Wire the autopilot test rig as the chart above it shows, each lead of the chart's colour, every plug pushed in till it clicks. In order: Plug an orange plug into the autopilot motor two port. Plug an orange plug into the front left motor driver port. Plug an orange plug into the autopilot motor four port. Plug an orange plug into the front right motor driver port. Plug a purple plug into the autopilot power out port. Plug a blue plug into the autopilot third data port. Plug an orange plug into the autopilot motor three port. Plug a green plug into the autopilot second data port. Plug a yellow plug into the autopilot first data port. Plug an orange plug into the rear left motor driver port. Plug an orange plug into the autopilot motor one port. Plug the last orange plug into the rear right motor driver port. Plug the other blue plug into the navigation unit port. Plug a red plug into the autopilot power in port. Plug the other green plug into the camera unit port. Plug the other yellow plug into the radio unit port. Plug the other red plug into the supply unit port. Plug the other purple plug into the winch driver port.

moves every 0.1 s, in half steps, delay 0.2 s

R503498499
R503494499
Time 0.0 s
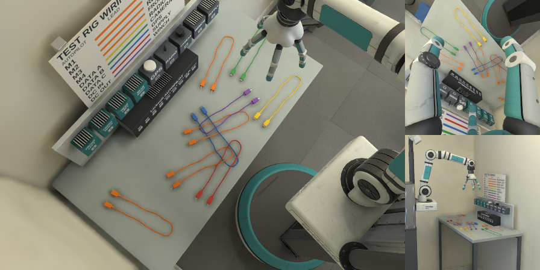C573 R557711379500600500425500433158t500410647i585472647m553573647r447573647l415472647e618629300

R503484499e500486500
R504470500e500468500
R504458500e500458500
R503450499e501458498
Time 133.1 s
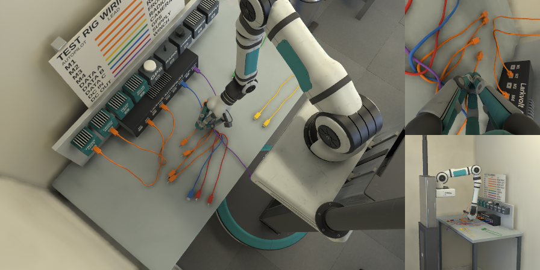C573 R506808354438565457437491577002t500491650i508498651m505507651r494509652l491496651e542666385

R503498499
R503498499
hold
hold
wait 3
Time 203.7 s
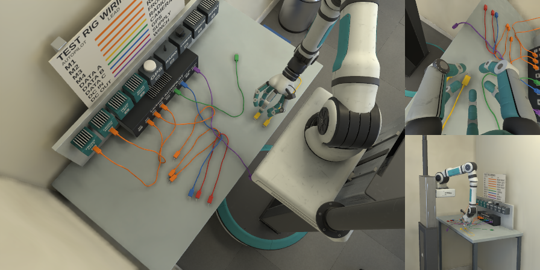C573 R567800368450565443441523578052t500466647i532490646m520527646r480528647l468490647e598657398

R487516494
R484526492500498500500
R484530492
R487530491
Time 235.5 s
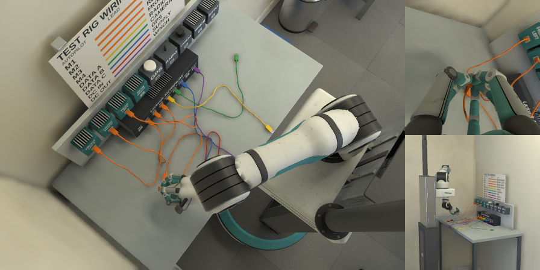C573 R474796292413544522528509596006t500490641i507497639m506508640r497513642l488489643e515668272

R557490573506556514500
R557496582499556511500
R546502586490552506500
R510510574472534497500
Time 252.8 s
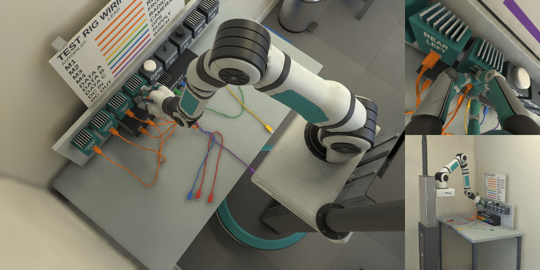C573 R456771369439562550575524562006t500490642i506498640m505508641r497514644l489489643e521634331

R508498497m500501500r499500500
R512498495t500500499i500500499m500500499l500501499
R515498492t500500499m500500499r500499499l500501499
R517496488t500496500i504499500m503503500r498502499l496500500
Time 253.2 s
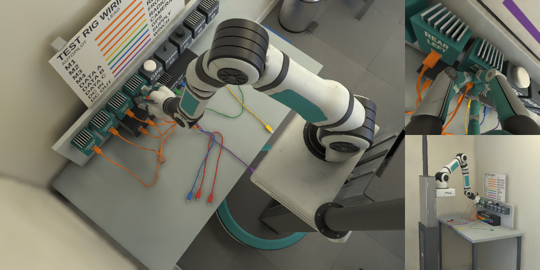C573 R457771368439561550575525562011t500487643i509497641m506510642r495516645l486487644e521634331

R521496486t500498500i504499501m502502501r498501499l497503500
R524492483t500492502i510497503m505507503r494504501l493502501
R530490479t500488503i514496504m508510504r491506502l490502502
R538482477501496498500t500486503i515495504m509512504r490507502l489500502
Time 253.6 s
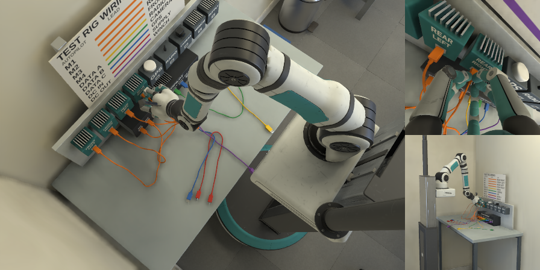C573 R460770365438561550575525562016t500485643i512496641m508512642r493517644l483489644e522632329

R545474478503490499500t500495502i507498503m504505502r496502501l496502501
R548474480505476498500t500496501i505498502m503504502r497502501l496501501
R549478482508464497500t500495501i506498501m503505501r496504501l495500501
R546486480505454498500t500493500i507498500m504506500r495505500l494499500
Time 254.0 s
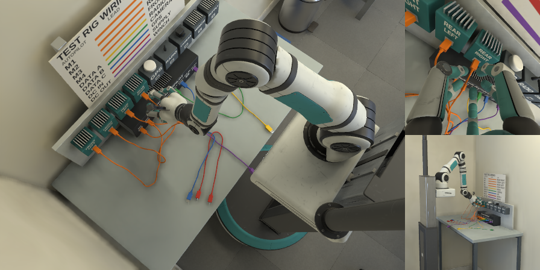C573 R468766360436561547571523567038t500473646i525492646m516522646r485523646l474490646e526627328

R539496471503446499500t500495500
R536506455501444498500i503499500m502502500r498502500l497499500
R535514439498442495500
R529524425497442492500
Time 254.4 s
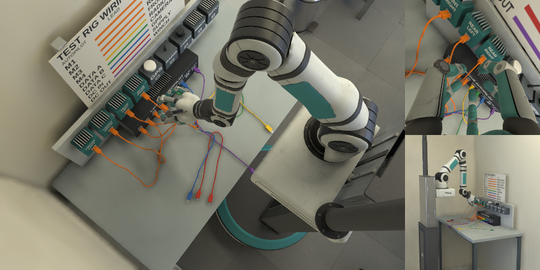C573 R477764353424561524543519588051t500466646i532490646m519527646r480527646l469490646e531625338

R527536415496444491500
R525546410496444489500
R526552408498442490500
R530554410497442492500
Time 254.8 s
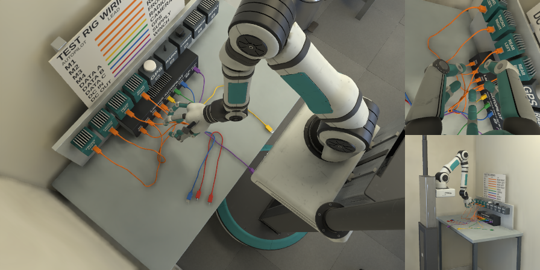C573 R483771335425565490504519598052t500466646i532490646m520527646r480527647l468490647e529629342

R533552412496442494500
R536550415495442497500
R535548417494442499500
R530546423495444502500
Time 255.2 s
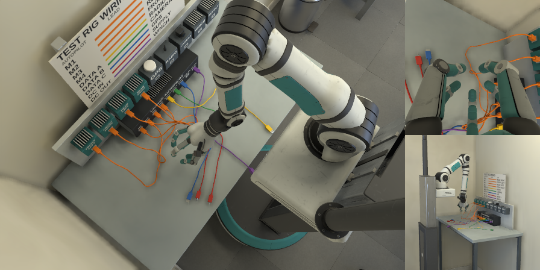C573 R490783314440569459463521591052t500466646i532490646m520527647r480527647l468490647e521640342

R526544430495446502500
R522542437497454501500
R517538448499462502500
R511532461499474502500
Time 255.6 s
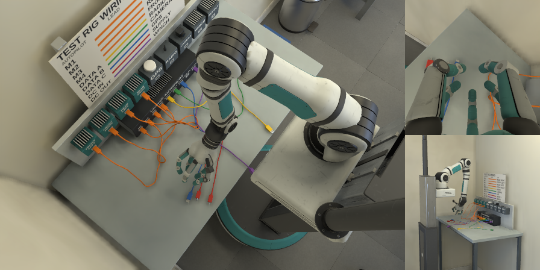C573 R496793297461566436430524567052t500466646i532490646m520527647r480527647l468490647e513651338

R506526474497486501500
R502514487
R502504496500498500500
hold
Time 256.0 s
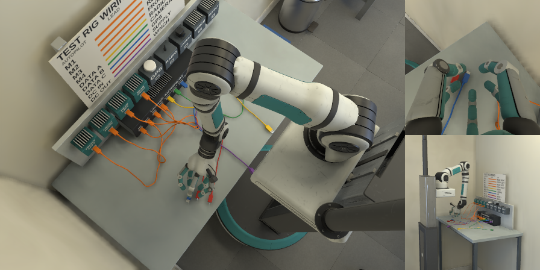C573 R498800289472565430420524555052t500466646i532490646m520527647r480527647l468490647e510657335

hold
R500510509500498500500t500501500i499500500m499499500r501499500l502500500
R498524517500496500500t500505500i496501500m497496500r503496500l505502500
R498528517t500508500i493502500m495493500r505493500l508503500
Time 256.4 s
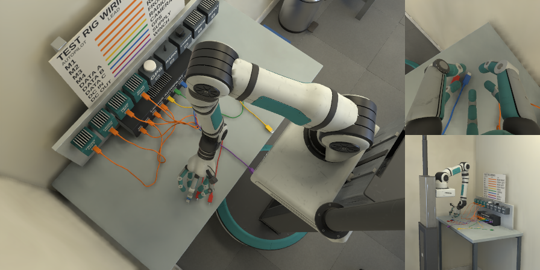C573 R498800289472566430419523554052t500466646i532490646m520527647r480527647l468490647e510658335

R498524513500498500500t500510500i491503500m497496500r503496500l505502500
R500522509t500505500i496501500m497496500r503496500l505502500
R502520505500498500500t500504500i496502500m497496500r503496500l504501500
R503518504t500502499i497501498m497496498r503496498l505501498
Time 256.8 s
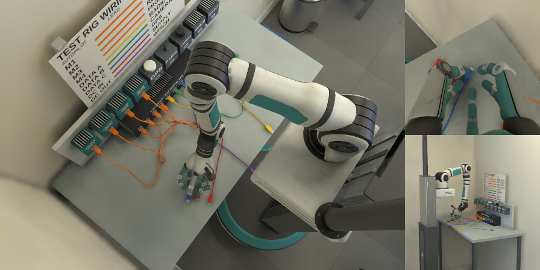C573 R497806292474565429418524552037t500475647i525492646m516522647r484522647l474492647e509664339

R504516502t500508497i489504495m493490495r507490495l512503495
R503514499t500501500i498500500m499499500r501499500l501500500
R500512500t500503499i497501499m497497499r503496499l504502499
R502508501t500497502i505498503m503504503r498503503l496499503
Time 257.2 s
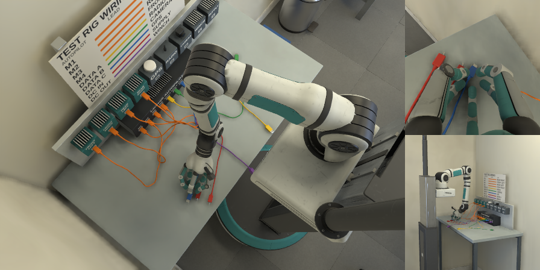C573 R497811293474565429418524551023t500480645i519494644m512516644r488516644l482494644e508668339

R501504503t500502501i500500502m500500501r500500501l501501501
R497502505t500502501i497501502m499499502r501498501l501501502
R497504505t500504501i497501501m498497501r502497501l502502501
R497504505t500505500i495502500m497496500l503502501
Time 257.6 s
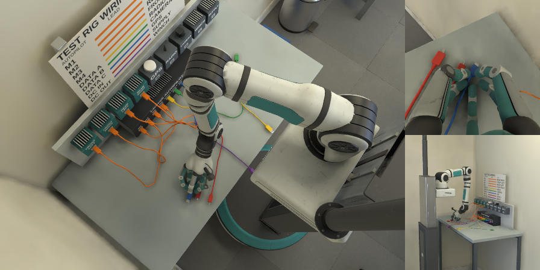C573 R497812293475565429418524552024t500480646i521493646m512517646r489516646l482493646e508670339

R496502504t500503500i496501499r501499500l502502500
R494502499t500510495i485505492m491487492r508489493l513505493
R492500494t500517489i475508483m485479483r514481484l524509483
R489500490t500517490i477508484r513481485
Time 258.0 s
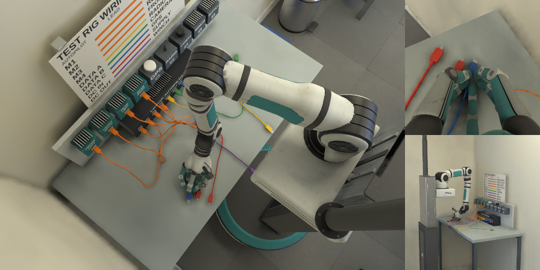C573 R495813294474566429418524552015t500485647i516495646m510513646r492512646l486495646e508670340

R489498490t500511493i485505490m490487489r509486489l516507488
R489498490t500495503i506498504m503505504r496505503l494499503
R487498491499502502500t500498501i502500502m501501501r499500501l500501500
R485498495499510502500t500504498i495502497m496495497r504494496l507503496
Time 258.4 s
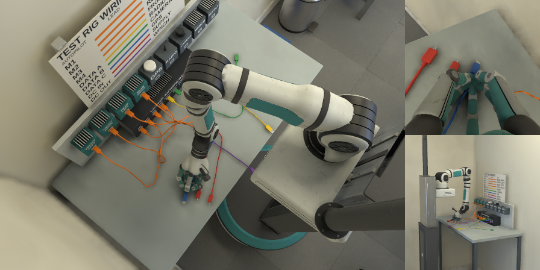C573 R493814292475566429418524552004t500490644i508497642m506508643r495508643l491496643e507671337

R482498496502518501500t500510494i487504492m492488491r508488492l515506491
R485498490502518501500t500508495i489504493m493490493r507489493l513505492
R491498487500512500500t500506496i492503495m494492494r505491494l510505494
R498496490t500499499i499501498m499499498r501498498l502502497
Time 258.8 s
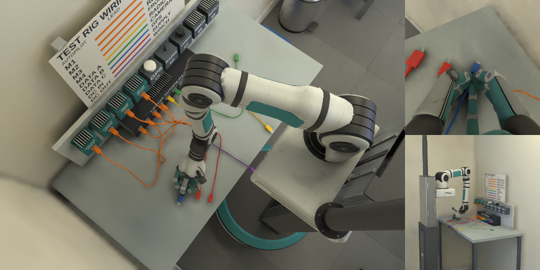C573 R488814290468566432422523559005t500489644i509497643m506508644r495509644l491496644e506671333

R501494498t500487501i513496502m507510501r492510501l488497501
R502490501t500481502i522493503m513518502r486517502l479494502
R502488501t500482502i522493503m513518503r486519503l478494502
R499482497t500487501r489515502l483495502
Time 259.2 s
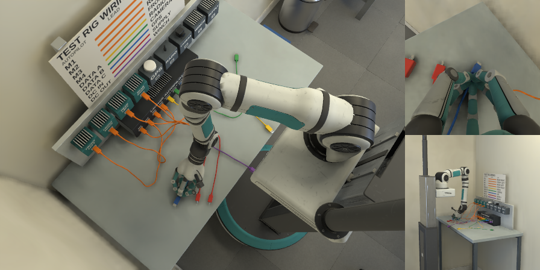C573 R487813289466566433425524561015t500483644i513495644m509512644r492512644l486494644e506670332

R498478495t500494501i507498501m504506501r491512502l486497502
R497476492r495506501l493499501
R499476493r499500500l499500500
R504476496r501497500l502501500
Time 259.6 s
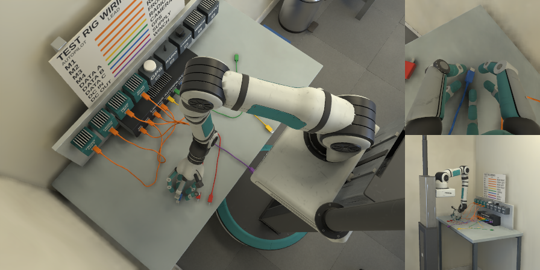C573 R486809288466566433425523562053t500467646i532489646m520527646r479530646l466489646e507665330

R505474498r502497500
R506476501l502500500
R510476503
R513476504l501500500
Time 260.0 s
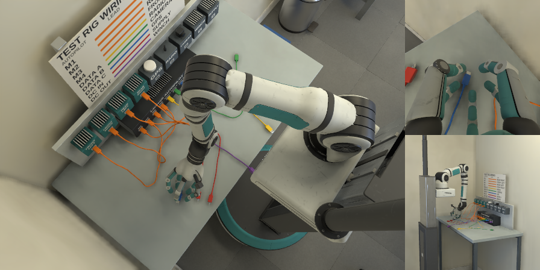C573 R487804287466566433425523561052t500466647i532489647m520527646r479528647l467490647e508660330

R516478504
R510486503
hold
hold
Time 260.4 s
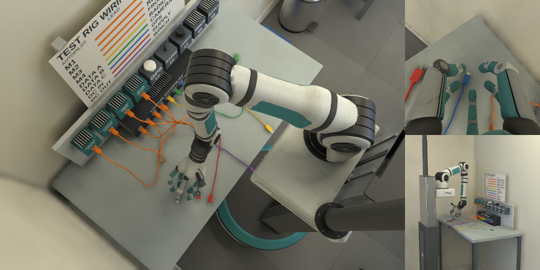C573 R489799288466566433425523562052t500466647i532489647m520527646r480528647l468489647e509656331

R496508496500494500500
R491518491500488500500
R487526489500486500500
R486530488500484500500
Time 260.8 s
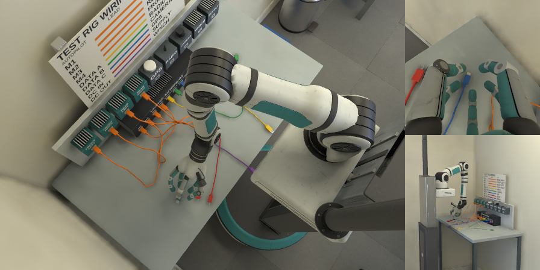C573 R488801287468566432423524559052t500466647i532489647m520527646r480528647l468489646e508659330

R489530490499488502500
R492528494499492502500
R499522497
R503514499t500502500i498501500m499499500r501499500l501500500
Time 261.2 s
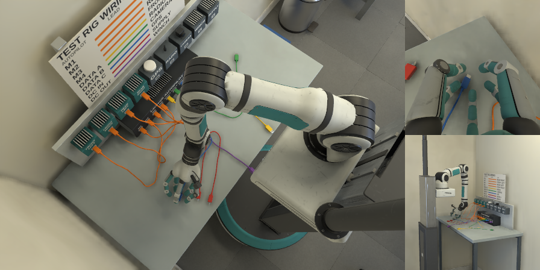C573 R485808285475565429417523551052t500466647i532489647m520527646r480528647l468489646e506666329

R502508501t500506500i495502500m497496500r503496500l505502500
R502506501t500509500i492503500m495493500r505493500l508503500
R503506499t500511500i490503500m494491500r505491500l509504500
R503506499t500506500i490503500m493491500r506491500l510504500
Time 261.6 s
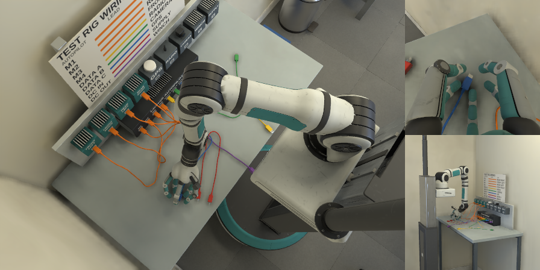C573 R484811285475565428417523550046t500470647i530490647m519526646r482526646l471490646e506668329

R503504499t500506500i495502500m497496500r502496500l504502500
R502502501i495502500m497496500r499500500l498501500
R502502501t500506497i494502496m497495496r502494496l505504496
Rt500510494i487504492m492489492r507487492l513506492
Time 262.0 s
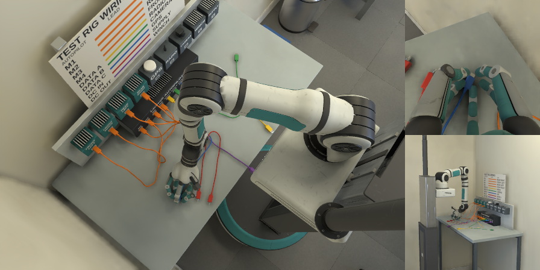C573 R485812285475565428417523550027t500479647i520493647m513517647r488519647l479491647e506669329

Rt500511493i484505490m490487490r509484491l516508491
Rt500509495i487504492m492489492r508484491l516508491
Rt500507496i489504493m494491493r506483490l515511490
R503496499t500501500i497501499m498497499r501490496l506509496
